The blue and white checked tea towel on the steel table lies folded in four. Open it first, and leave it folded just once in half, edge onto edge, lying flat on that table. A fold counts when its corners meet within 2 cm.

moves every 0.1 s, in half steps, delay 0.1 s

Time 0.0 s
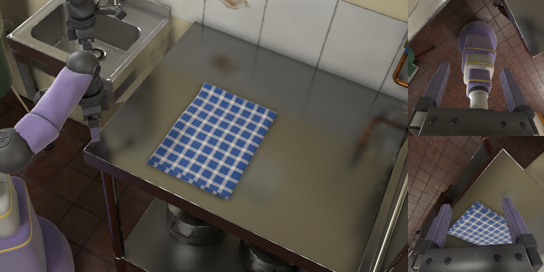C551 R448728440500600500470500595068e419689392 L435730503500600500530500405068e390693536

R496498501 L496498501
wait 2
Re504506507 Le503506497
Re504512507 L496498501e505510496
R498496501e504514507 Le505512496
Re504514507 Le505510496
Re507518508 Le505514496
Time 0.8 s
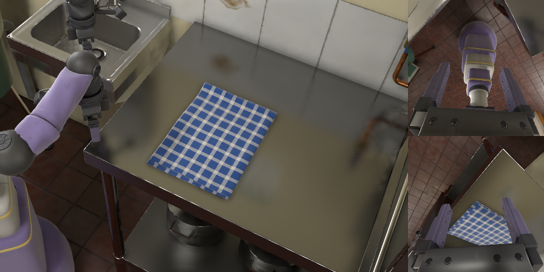C551 R448728440500600500470500595068e419692392 L435730503500600500530500405068e391695536

Re507520508 Le507516496
Re507520508 Le507520496
R496498501e507524510 Le508520493
Re507524510 L496498499e508518493
Re505520511 Le510518493
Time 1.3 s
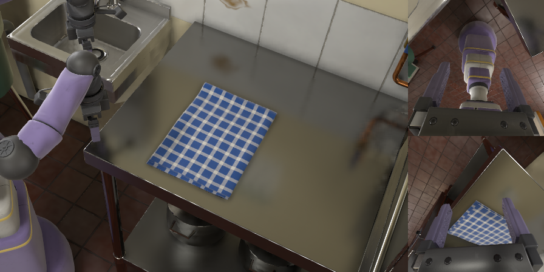C551 R448728440500600500470500595068e421698394 L435730503500600500530500405068e392700535

R496498501e508522512 L496498501e508520491
Re508524512 Le508518491
Re509524514 Le508518491
Re507522515 Le508520491
Re504518513 Le507518489
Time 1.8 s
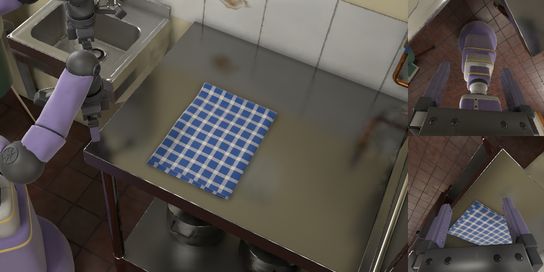C551 R447728440500600500470500595068e422704396 L435730503500600500530500405068e394705534

Re502512512 Le505514490
Re499506511 Le503508491
Re497504509 Le501504491
R496500501e497504511 Le499504490
Re495506512 Le500508487
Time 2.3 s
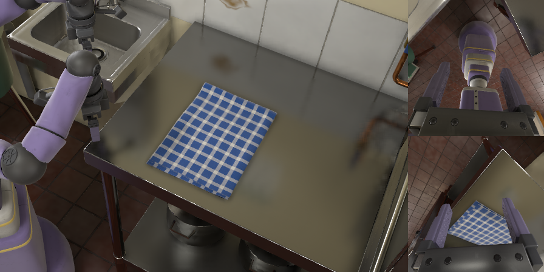C551 R447728440500600500470500595068e421705397 L435730503500600500530500405068e393706532

Re496510514 Le502510487
Re498508513 L496502501e500508487
R496500501e497504511 L496502501e501506489
Re499502509 Le501504491
hold
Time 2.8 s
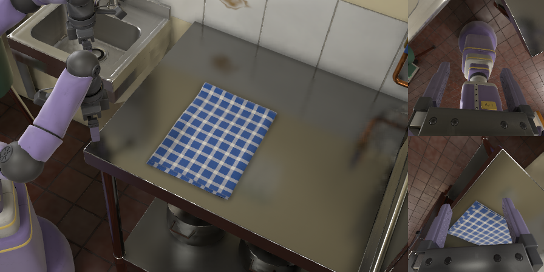C551 R447728440500600500470500595068e419707399 L435730503500600500530500405068e393708530

R498502501e502504508 L498502501e505504494
hold
hold
hold
hold
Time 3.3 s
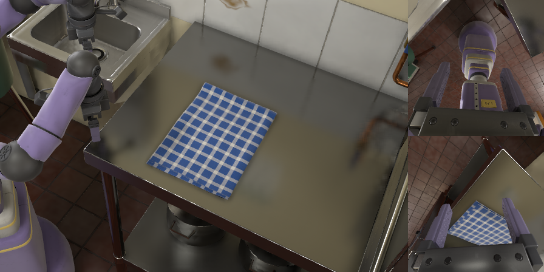C551 R448728440500600500470500595068e419707399 L435730503500600500530500405068e393708530

R503502503499512496500 L498502494500506494500
R513504507500526494500e499494511 L502506487498514488500e493494504
R523506512501542491500 L505514484497522482500e486492510
R532506515504554486500 L505520482497526478500e485500519
R539510519505566484500 L505524484497528478500
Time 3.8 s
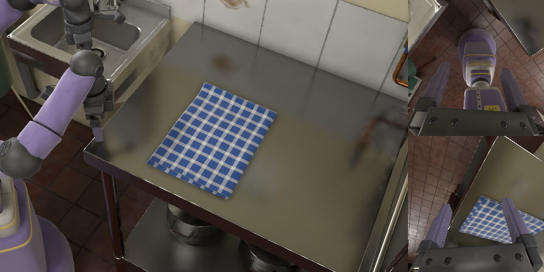C551 R453730442507600500500500600068e419705401 L437733499513599498515496401068e390707532

R546514519507576483500 L505526488497528478500
R548516521511578482500 L505526488497526478500
R546514521515578481500 L505526488497526478500
R546516519517578480500 L503526489497528478500
R548516521519578480500 L503526489497528478500
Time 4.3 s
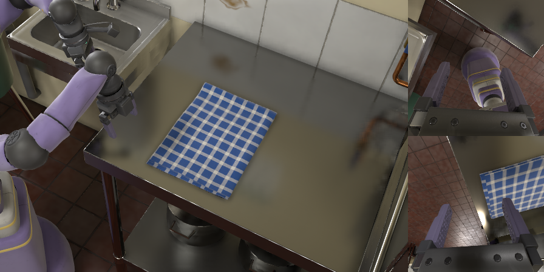C551 R467734448523597500566484573068e421706407 L439741496532594490487494401068e387712540

R548518521523576480500e510502526 L503526491497526478500
R546520521526576482500 L503526491497526478500
R546520519528576481500 L501526489497528478500
R548520519530574480500 L501526491498526480500
R548522519533572479500 L500522492499522482500
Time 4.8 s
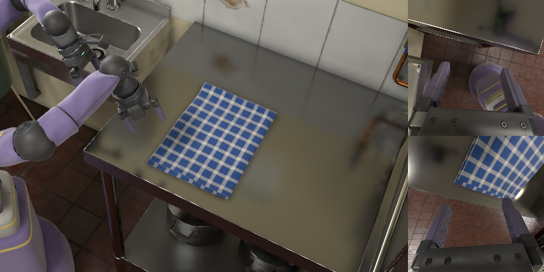C551 R481739453539592500592461505068e424707413 L441748493547585478461497408068e384720546

R546522521536570481500 L500516494498518486500
R546524519538570482500 L499508496
R546526519540570481500 L497502499499502498500
R546526519542568481500
R546526519544564480500
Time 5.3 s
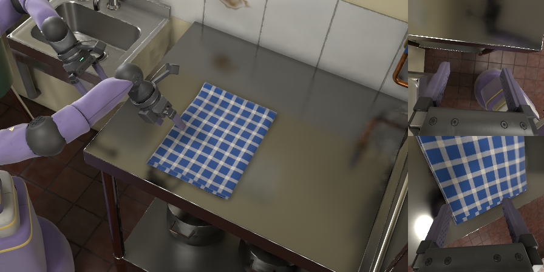C551 R495746459555584500563459434068e427712420 L441751492551582473454500411068e383723548

R546528519549564481500
R546528519549562481500 L497498499
R541526517545554482500
R534522515541546485500
R524518511534534487500
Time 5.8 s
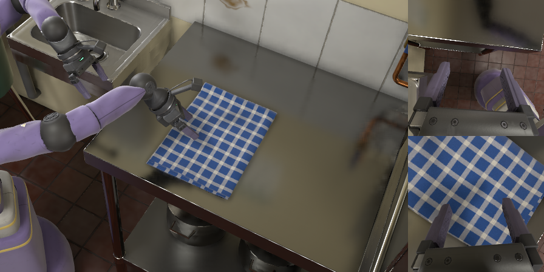C551 R508754464567574501512489401068e430720429 L441751492551582473454499411068e383723548

R513512507522524491500
R503506501511512495500
hold
R495500497502500499500
hold
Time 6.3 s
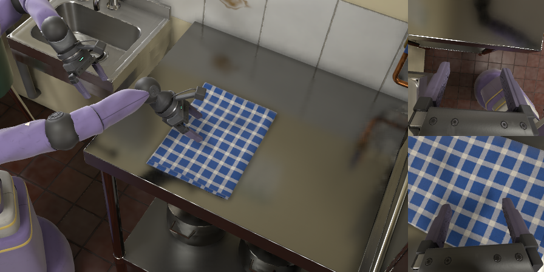C551 R511755465571571501501500400068e431722431 L441751492551582473454499411068e383723548

hold
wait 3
L495498497
hold
hold
R497516499
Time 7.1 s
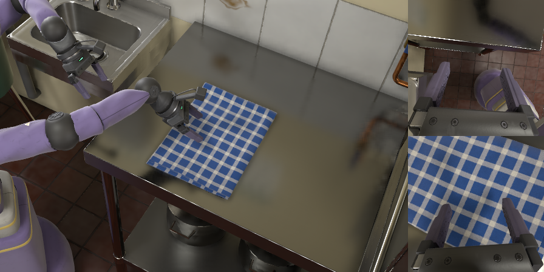C551 R511756465571571501501500400068e431722431 L441751492551582473454499411068e383723548

R500532500500502500500
R503536501
R502534499
R497526499
R493518498
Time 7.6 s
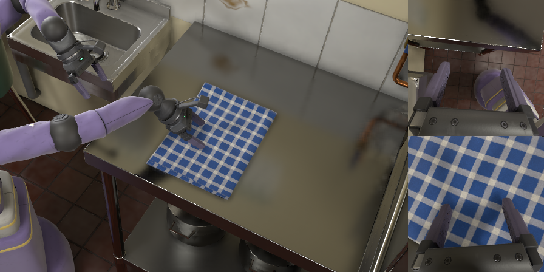C551 R513765466570571500500500400068e431728434 L441751492551582473454499411068e383723548

R491514499
R491512497
R492506496
hold
hold
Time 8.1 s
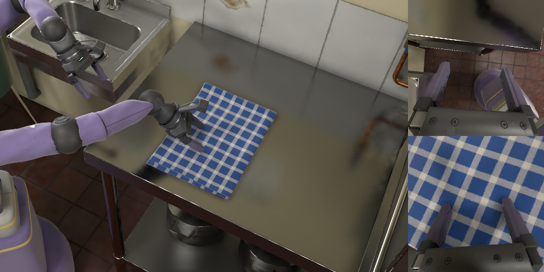C551 R513767466571571501501500400068e432729434 L441751492551582473454499411068e383723548

R492504496
R492506496
hold
hold
R487506500499492504500
R478504503499484509500
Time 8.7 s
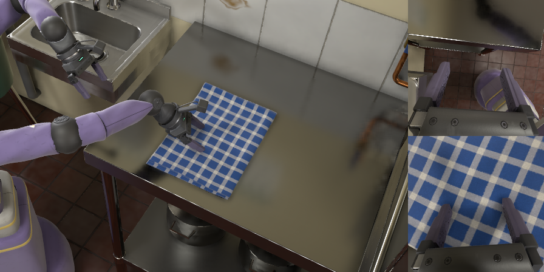C551 R512767466570571502503500400068e432729433 L441751492551582473454499411068e383723548

R470504503499476511500
R464504505498468513500
R463504507496464516500
R463504507496464516500
R464504507496464516500
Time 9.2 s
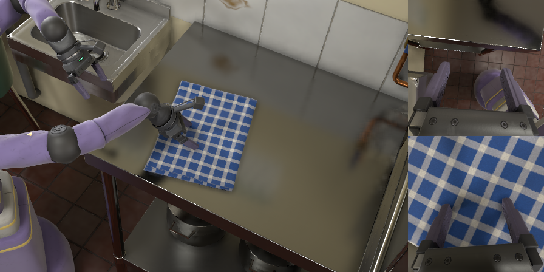C551 R505767468559579519531500405068e432726424 L441751492551582473454499411068e383723548

R464504507494464514500
R463506507494464514500
R463506507491464513500
R464506507491462513500
R464506505491462513500
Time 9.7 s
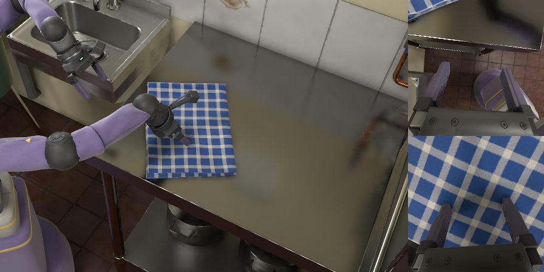C551 R496767470540586531561500421068e432727421 L441751492551582473454499411068e383723548

R461506504489464512500
R461506504489464512500
R461506504489464512500
R461506502488464510500
R458506500488464508500
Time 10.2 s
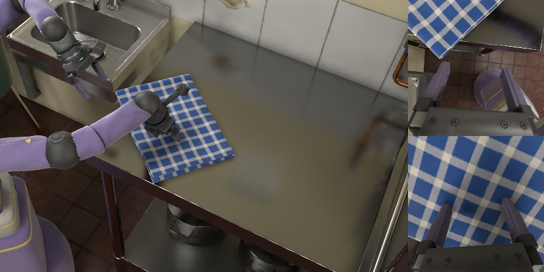C551 R487768471521592532584500445068e432727422 L441751492551582473454499411068e383723548

R458506498488462508500
R459506496485462507500
R456506495485464507500e499494509 Le502502499
R454506493485464507500
R453506489487464504500
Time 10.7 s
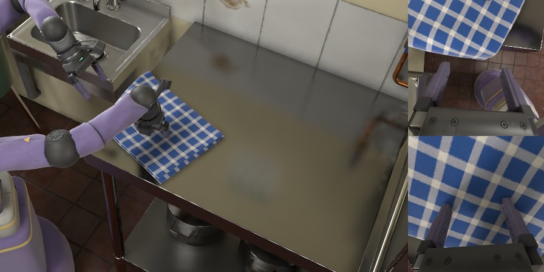C551 R476768471505597524598500480068e432725421 L441751492551582473454499411068e383723548

R452506488486464502500
R454504485486466502500
R460504487488472502500
R471504488492478500500
R481504493494488502500
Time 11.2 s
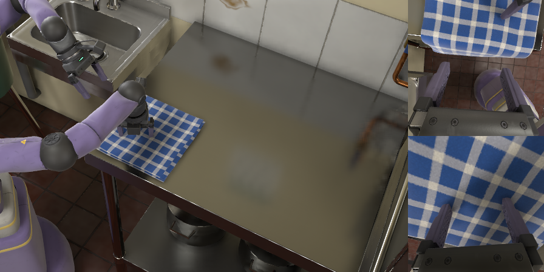C551 R467768468500599515600499505068e431723417 L441751492551582473454499411068e383723548

R491502497
R495488497
R497476497502502499500
R507474496504518499500
R518480490506536500500
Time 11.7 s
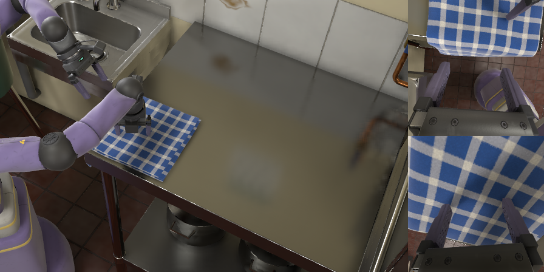C551 R467764467500599515600500500068e431722417 L441751492551582473454499411068e383722548

R527484487510554499500
R533484486511566496500
R535486483511570495500
R536488482512572492500
R536490482510572491500
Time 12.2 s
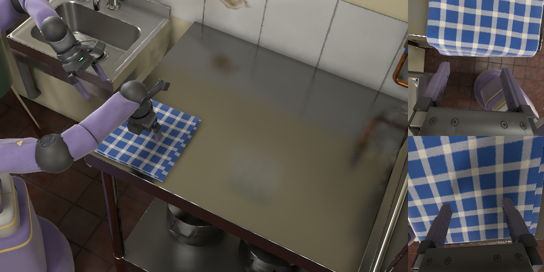C551 R477761463515597521582500442068e430720414 L441751492551582473454499411068e383722548

R536494482510570491500
R535496483509570489500e499490509
R534498481507572487500
R534500481504572486500
R534504481502570487500
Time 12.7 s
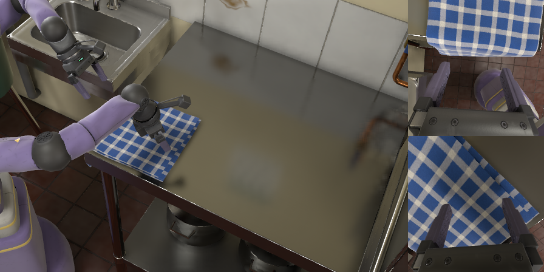C551 R488760458536593510526501403068e429718415 L441751492551582473454499411068e383722548

R532508482500570487500
R530510482498570486500
R527510485496562487500
R521510487497552490500
R514508490498540492500
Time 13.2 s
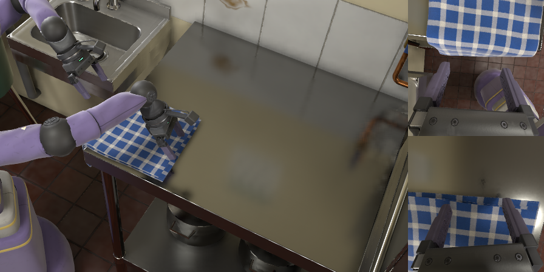C551 R498763454544588484465500406068e430720428 L441751492551582473454499411068e383722548

R506506492496528495500
R500504494497514497500
R495500497499504498500
hold
hold
hold
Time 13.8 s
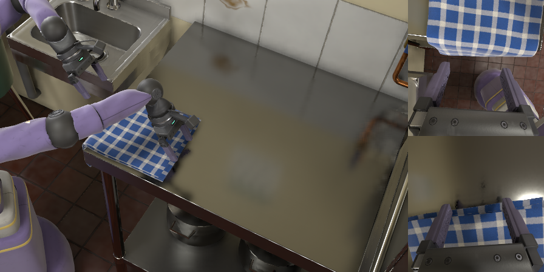C551 R499764453544587477453500412068e431723433 L441751492551582473454499411068e383722548

hold
R492508507
R490516516500498500500
R491516511
R492514502
R493512498
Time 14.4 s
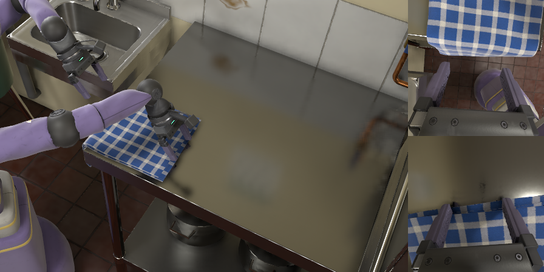C551 R499767456544587477454500411068e431724435 L441751492551582473454499411068e383722548

R492512496
hold
hold
hold
R495500497
R495492497
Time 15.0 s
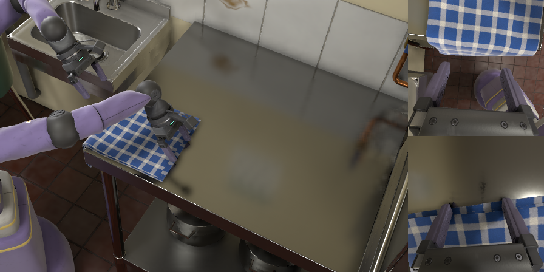C551 R499768456545587477454500411068e431725435 L440751492551582473454499411068e383723548

R498492501499500498500
R501494504499498496500
R499502503
R494508500
R493508498
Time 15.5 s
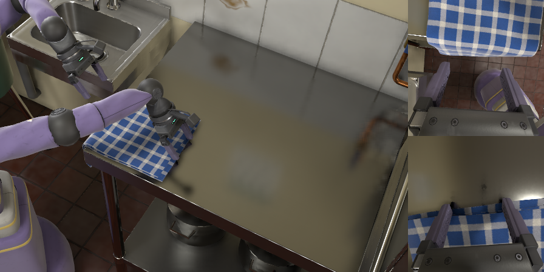C551 R500767457546586477455500411068e430726437 L441751492551582473454499411068e383722548

R492508496
R492510496
R495510497
hold
hold
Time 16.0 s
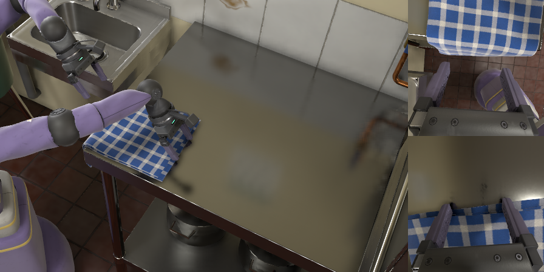C551 R500768457546586477455500411068e430726437 L440751492551582473454499411068e383723548

R482510503504500507500
R468510510506500513500
R455510518510502518500
R444510523511502522500
R439510525511500524500
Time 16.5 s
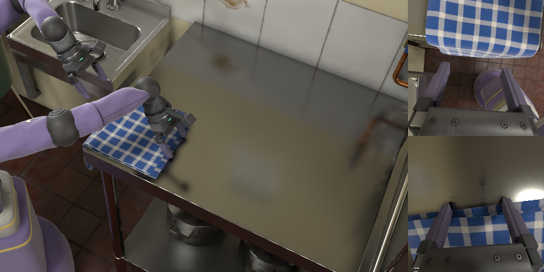C551 R494768461538591481454500411068e430723435 L441751492551582473454499411068e383723548

R439510525514500525500
R441512527511502524500
R441510527510502520500
R439510527508500512500
R439510527
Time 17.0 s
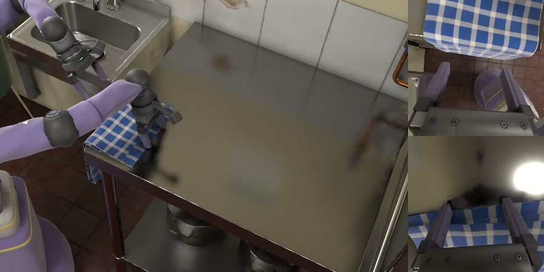C551 R478768468520597490453500412068e430720431 L441751492551582473454499411068e383723548

R441510527501500504500
R443510526
R453510523
R463510516e497492509
R478510509e498498507
